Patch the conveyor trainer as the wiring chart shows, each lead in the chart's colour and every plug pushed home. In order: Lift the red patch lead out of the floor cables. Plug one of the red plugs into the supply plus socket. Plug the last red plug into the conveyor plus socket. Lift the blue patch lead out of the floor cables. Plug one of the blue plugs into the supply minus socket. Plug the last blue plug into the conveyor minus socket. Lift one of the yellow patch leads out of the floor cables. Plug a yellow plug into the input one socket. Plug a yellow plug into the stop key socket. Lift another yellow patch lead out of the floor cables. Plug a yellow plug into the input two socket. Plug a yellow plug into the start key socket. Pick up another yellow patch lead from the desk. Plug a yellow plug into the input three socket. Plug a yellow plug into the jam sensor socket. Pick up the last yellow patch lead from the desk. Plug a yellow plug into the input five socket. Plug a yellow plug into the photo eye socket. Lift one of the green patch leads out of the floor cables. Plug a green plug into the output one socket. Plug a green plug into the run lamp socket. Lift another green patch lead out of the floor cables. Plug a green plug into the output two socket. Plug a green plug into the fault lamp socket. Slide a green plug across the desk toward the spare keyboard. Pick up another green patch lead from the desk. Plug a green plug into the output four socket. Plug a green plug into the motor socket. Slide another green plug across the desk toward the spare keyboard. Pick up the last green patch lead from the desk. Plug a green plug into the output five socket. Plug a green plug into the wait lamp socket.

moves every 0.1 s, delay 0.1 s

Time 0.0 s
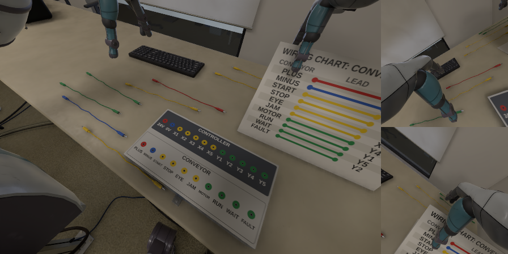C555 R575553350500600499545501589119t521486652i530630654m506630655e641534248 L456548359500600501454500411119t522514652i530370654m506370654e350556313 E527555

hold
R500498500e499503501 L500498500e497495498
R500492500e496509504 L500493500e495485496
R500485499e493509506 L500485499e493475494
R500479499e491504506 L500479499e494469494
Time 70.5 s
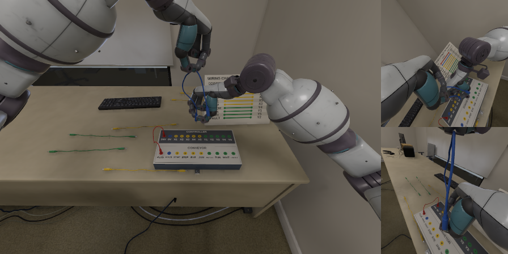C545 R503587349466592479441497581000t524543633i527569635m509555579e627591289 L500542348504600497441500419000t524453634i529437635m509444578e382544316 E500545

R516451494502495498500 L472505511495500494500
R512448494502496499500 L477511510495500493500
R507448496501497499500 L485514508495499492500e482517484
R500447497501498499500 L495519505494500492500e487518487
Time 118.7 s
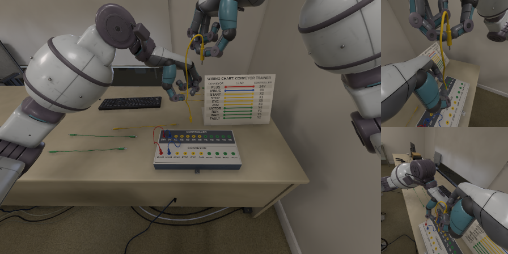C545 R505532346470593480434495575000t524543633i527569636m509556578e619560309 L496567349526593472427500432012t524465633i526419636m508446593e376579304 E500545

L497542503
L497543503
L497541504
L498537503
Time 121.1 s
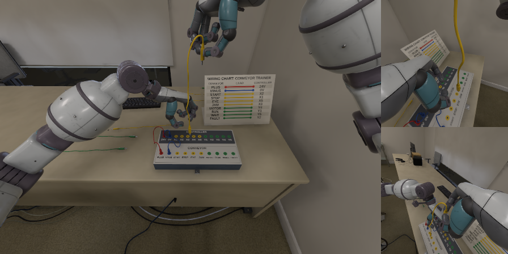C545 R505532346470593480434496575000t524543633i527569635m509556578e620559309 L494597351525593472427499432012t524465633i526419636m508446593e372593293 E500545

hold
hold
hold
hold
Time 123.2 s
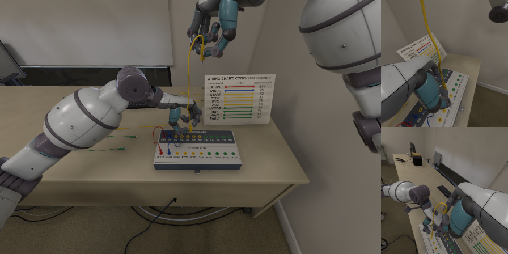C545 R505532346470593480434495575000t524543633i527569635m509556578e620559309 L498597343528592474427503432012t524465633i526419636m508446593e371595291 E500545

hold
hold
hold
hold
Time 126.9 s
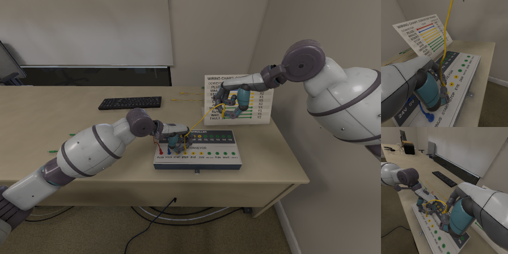C545 R529587347469593479442499581000t524543633i527569636m509556578e644584273 L493634348529594480433505426000t524457633i530432636m509445579e367607275 E500545

R520545500499502499500
R517538501 Lt504484492
R511526500500502500500 Lt504483492
R507516500
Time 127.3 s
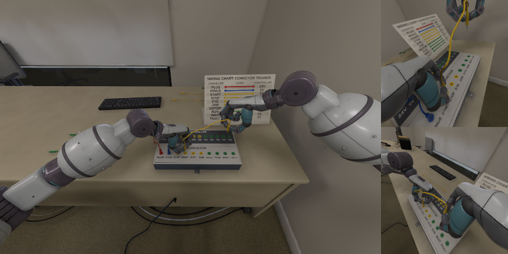C545 R536603347469593479443500583000t524543633i527569635m509556578e648587263 L492635348528594480433504426000t524457633i528432636m509445579e367608275 E500545

R503507500 Li503517489
R501503500
Lt504482491
hold
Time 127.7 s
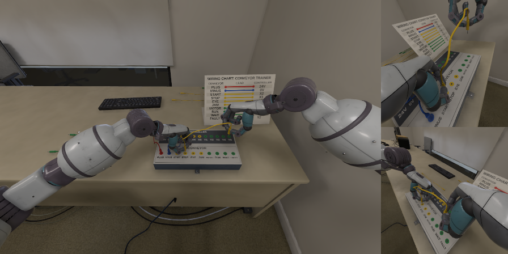C545 R537605347469593479444500583000t524543633i527569635m509556578e649587261 L493635348528594480433504426000t525457633i528432636m509445579e367608275 E500545

hold
L500501500
L500503500500500499500
L500505500
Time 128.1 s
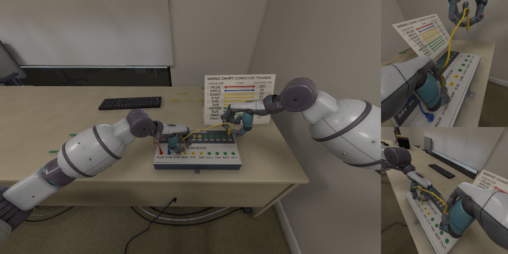C545 R537605347469593479444500583000t524543633i527569635m509556578e649587262 L493635348529594480433505426000t525457633i528432636m509445579e367608275 E500545

L500506500499500499500
L501506500
L500506500
L500506500
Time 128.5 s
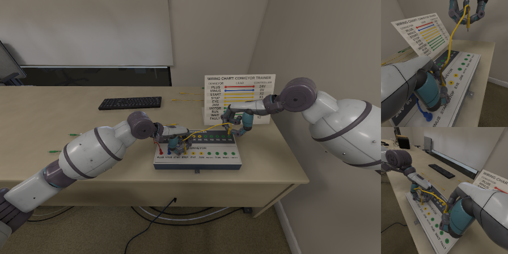C545 R537605347469593479444500583000t524543633i527569635m509556578e649587261 L493638348530593479433505426000t525457633i528432636m509445579e368609274 E500545

L500507500
L500508500
R500500501 L500509500
L500508500
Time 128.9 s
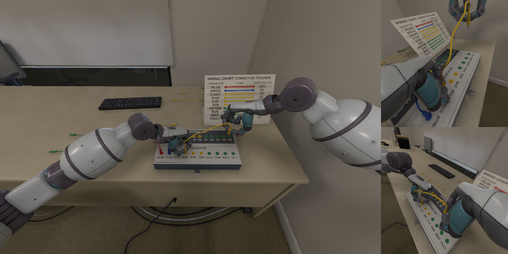C545 R537605347469593479444500583000t524543633i527569635m509556578e649587262 L493639349530593479433505426000t526457633i528432636m509445579e368609274 E500545

L500510499
L501511499
L501513499
L501513499
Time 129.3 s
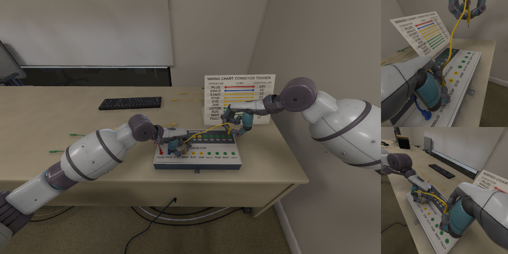C545 R537605347469593479444500583000t524543633i527569635m509556578e649587262 L493641349530593479433505426000t526457633i528432635m509445579e368610274 E500545

L500501500t500482491
hold
L501501500
hold
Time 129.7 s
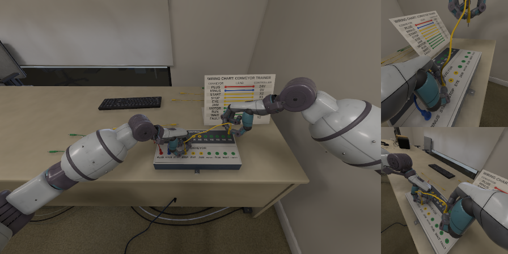C545 R537605347469593479444500583000t524543633i527569635m509556578e649587262 L493641349530593479433505426000t525457633i528432635m509445579e368610273 E500545

hold
hold
Lt502485493i503514492
Lt501494497i501506497
Lt501500500i501500500
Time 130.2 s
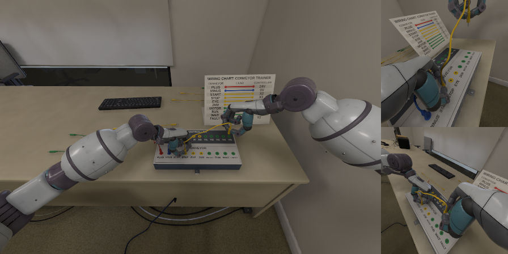C545 R537605347469593479444500583000t524543633i527569635m509556578e649587262 L493641349530593479433505426000t525458633i528432636m509445579e368610273 E500545

Lt500501500i500499500
L500501499t500501500i500499500
Lt500501500i500499500
Lt500503500i500497500
Lt500507500i499492499m500501503
Lt499509501i498487499m500500507
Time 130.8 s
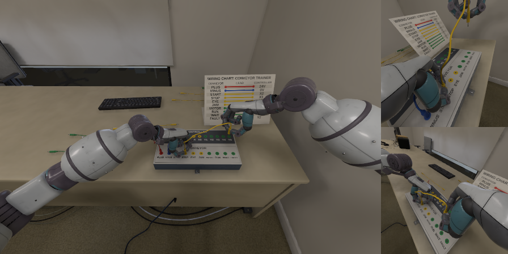C545 R537605347469593479444500583000t524543633i527569635m509556578e649587262 L493641348530593479433505426006t525462633i527427635m509445579e368610273 E500545

Lt499505500i498491500m500500507
Lt499500500i499497500m500500508
Lm500500507
Lt500498500m500500505
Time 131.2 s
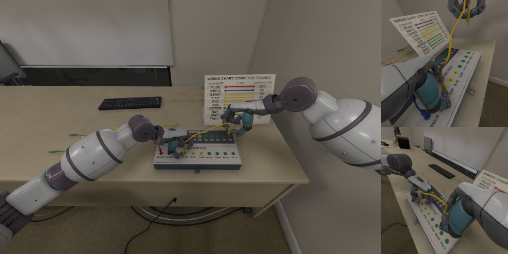C545 R537605347469593479444500583000t524543633i527569635m509556578e649587262 L493641348530593479433505426013t524466633i526419635m509445590e368610273 E500545

Lm500500503
hold
L499499501
L498497501
L496493503
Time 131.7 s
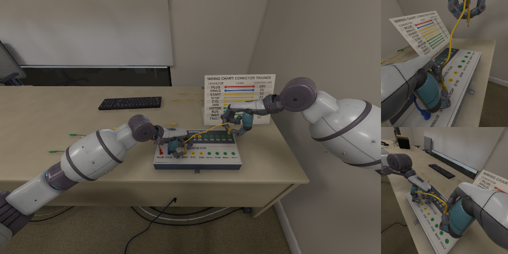C545 R537605347469593479444500583000t524543633i527569635m509556578e649587262 L492641349530593479433505426012t524465633i526419635m509446593e368610273 E500545

L493489505
L489484509
L485480511
L483473512
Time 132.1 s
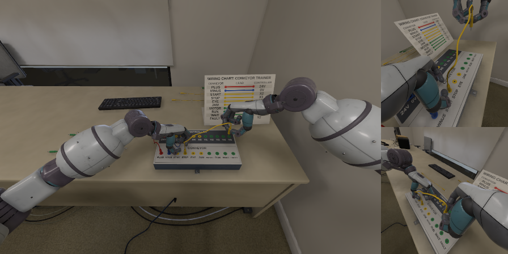C545 R537605347469593479444500583000t524543633i527569635m509556578e649587262 L488634352530593479433505426012t524465633i526419635m509446593e366606275 E500545

L484466511
R498499502 L487458510
R495497504 L488452509
R487493510500499500500 L486453509500499500500
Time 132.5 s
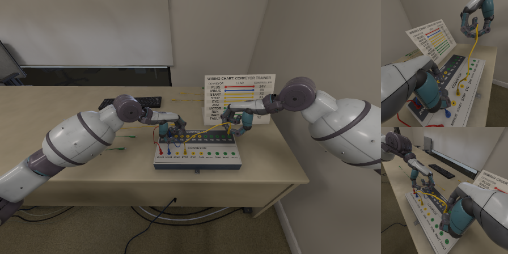C545 R536604348469593479444500583000t524543633i527569635m509556578e649587262 L483621355530593479433505426012t524465633i526419635m509445593e363601277 E500545

R479488517 L481458510
R469483524501498500500 L472470512499499500500e488479502
R463480528 L462481516498498500500
R458479528501498500500 L454493518498497500500
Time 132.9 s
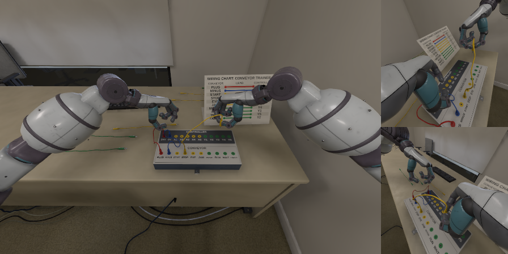C545 R526599355469593479442499582000t524543633i527569635m509556578e641590273 L473605360530593479434504425012t524465633i526419635m509445593e360593280 E500545

R456481526501498500500 L450499519498496500500
R453485523502498500500 L448501520499496501500
R450488520502498500500 L448501520499497501500
R448493515502497500500 L451501519499497501500
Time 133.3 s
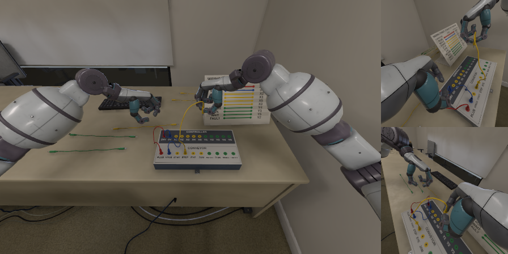C545 R508592366470593479440498580000t524543633i527569635m509556578e625591291 L453604368530593479438502422012t524465633i526419635m509445593e353588275 E500545

R447497511502497500500e462499529 L455501518499497501500
R447501506502497500500 L465500514499497501500
R449505502502498501500 L474500510
R457515500502498501500 L486501505
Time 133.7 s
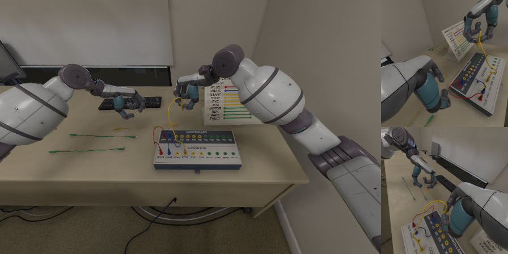C545 R483591370471593479436497577000t524543633i527569635m509556578e604591307 L435604376531593478441500419012t524465633i526419635m509445593e349584271 E500545

R467525499
R482537498501499500500t502517492i504481487 L500500500
R494546499
R504551499
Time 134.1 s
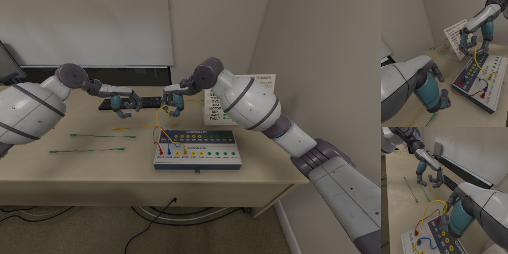C545 R474602370472594480434496575000t524543633i528569635m509556578e598596307 L434605376530593478441500419012t524465633i526419635m509445593e349584271 E500545

R509552499
R511550500e512519480
R510548500e510516482
R507540500
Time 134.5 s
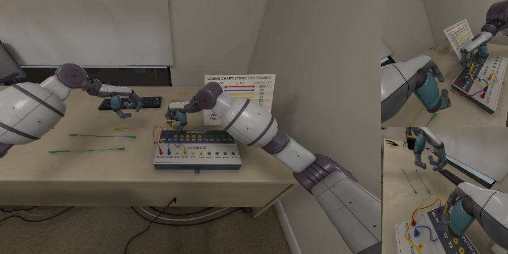C545 R477623370471594480434496575000t524543633i528568636m509556578e601605300 L434604376530593479441500419012t524465633i526419635m509445593e349584271 E500545

R502532500
R500522500 L500500500
R500515501
R500507502
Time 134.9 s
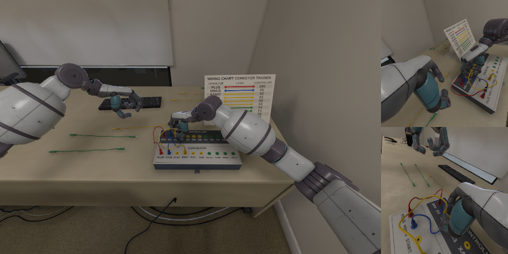C545 R478636370471594480435496575000t524543633i528568636m509556578e602611294 L434605376530593479441500419012t524465633i526419635m509445593e349584271 E500545

R499503504
R499500507
R499500508
R500500509
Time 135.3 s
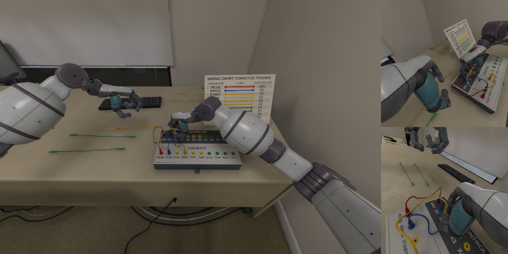C545 R478637372471594480435496576000t524543633i528568636m509556578e600611295 L434605376530593478441500419012t524465633i526419635m509445593e349584271 E500545

R500500509
R500499509
R499500507
R499500505
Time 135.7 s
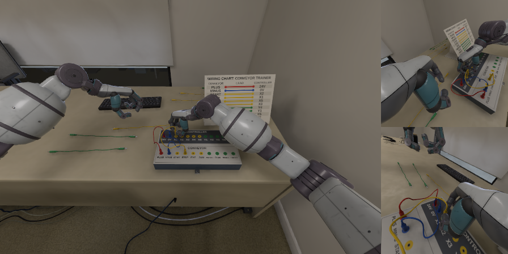C545 R478637376471594480435496575000t524543633i528568636m509556578e599610297 L434605376530593478441500419012t524465633i526419635m509445593e349584271 E500545

R500500503
hold
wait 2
R500500500500500501500
R500501500498500502500
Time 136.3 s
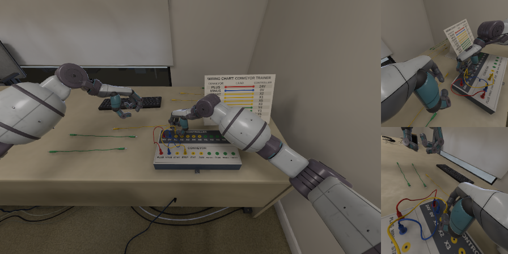C545 R478637377471594480435496576000t524543633i528568636m509556578e598610297 L434604376530593478441500419012t524465633i526419635m509445593e349584271 E500545

R500501500497500502500
R500501499497500503500
R500501499498500502500
R500504499498500501500
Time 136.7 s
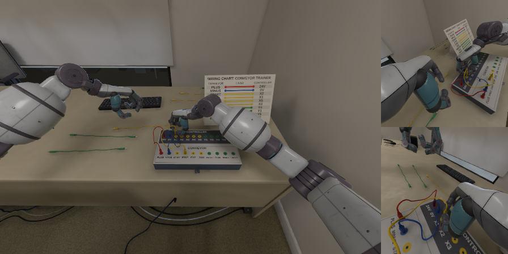C545 R478637376468592477435496576000t524543633i528568636m509556578e598611296 L434605376530593478441500419012t524465633i526419635m509445593e349584271 E500545

R500505500
R500507500
R500506501
R500506500
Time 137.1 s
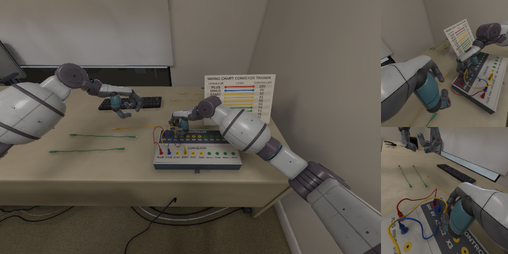C545 R478639376467591476435497576000t524543633i528568635m509556578e598611296 L434605376530593478441500419012t524465633i526419635m509445593e349584271 E500545

R500507500
R500509500
R500509501
R500510500
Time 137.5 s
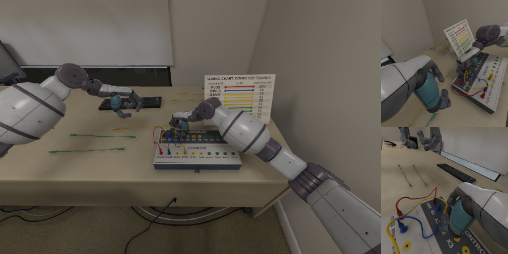C545 R478640376467591476435497576000t524543633i528568635m509556578e598612296 L434604376530593479441500419012t524465633i526419635m509445593e349584271 E500545

R500511500
R500513500
R499513500
R500510500t502519490i503483490
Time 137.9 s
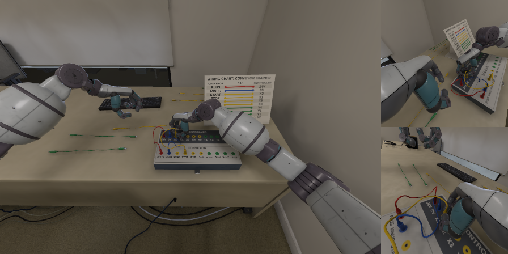C545 R478642377467591476435496576000t525543633i528568635m509556578e597613296 L434604376530593479441500419012t524465633i526419635m509445593e349584272 E500545

R500510500500500500500
hold
hold
R500501501
hold
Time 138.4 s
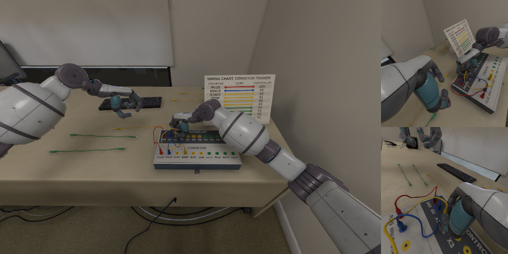C545 R477642377467591476435496576000t525543633i527568635m509556578e597613296 L434604376530593479441500419012t524465633i526419635m509445593e349584272 E500545

hold
R500502501
R500500500
hold
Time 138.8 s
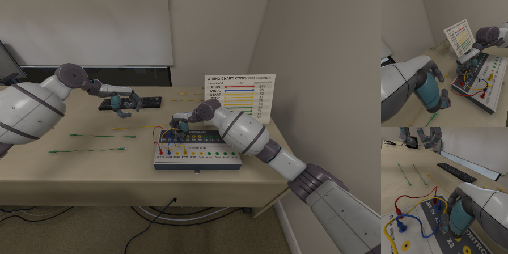C545 R477642376467591476435496576000t525543633i527568635m509556578e597613295 L434604376530593479441500419012t524465633i526419635m509445593e349584271 E500545

hold
hold
hold
Rt501511495i502490495 L498503503500498501500
Rt500501500i500499500 L495507506500496502500
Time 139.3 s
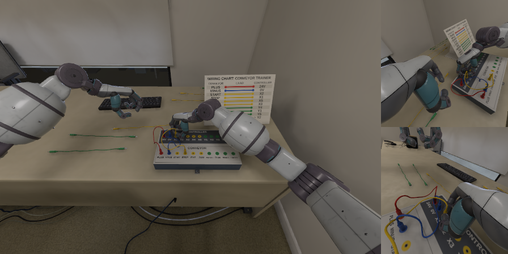C545 R478642376467591476435496576000t524543633i527568635m509556578e598613295 L434604376530593479441500419012t524465633i526419635m509445593e349584271 E500545

Rt500499500i500501500 L491514510501493504500
L487521515502490506500
R501505501t500499500i500501500 L484527520502487508500
R502507502t500499500i500501500 L481530524503485509500
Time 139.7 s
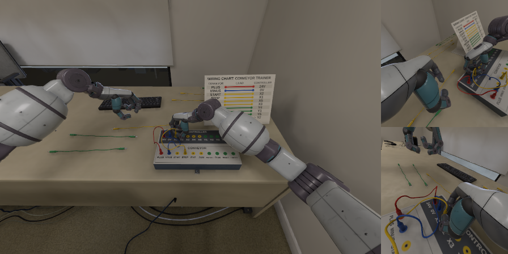C545 R478642376467591476435496576001t524541633i527570636m509556578e598613295 L429611382527595483451498413012t524465633i526419635m509445593e349585271 E500545

R505501503t500495500i499504500 L480532525503484510500
R507492505t500492500i499511499m500499506 L480533525504484510500
R511484508m500498509 L481532524504484511500
R514480509t500497500m500498509 L481533524504484511500
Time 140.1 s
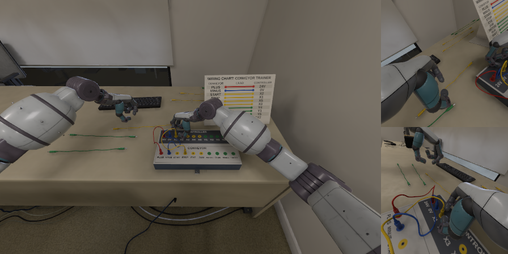C545 R480641378467591476435496576011t524535633i526577635m509555582e598612295 L421624392517598492472497404012t524465633i526419635m509445593e351587272 E500545

R516473511t500501500m500500507 L482533524503484510500
R516468511m500500505 L482534522503485510500
R514459510m500500504 L486535518503488508500
R513453508m500500502 L489535513503492506500e509511504
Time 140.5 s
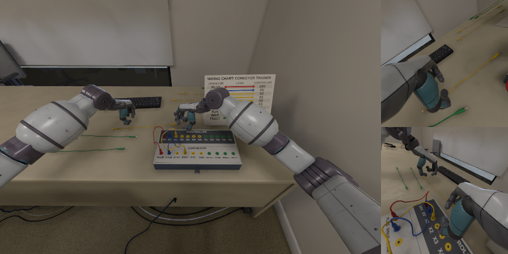C545 R487627383467591476435496576012t524535633i526581635m509554592e602606298 L412639403504600498496498400012t524465633i526419635m509445593e357593275 E500545

R513452504 L494530507502495504500
R517456501500500499500 L497523503
R527466496500501498500e521480500 L499514500
R537477493501502498500e529484491 L500507499
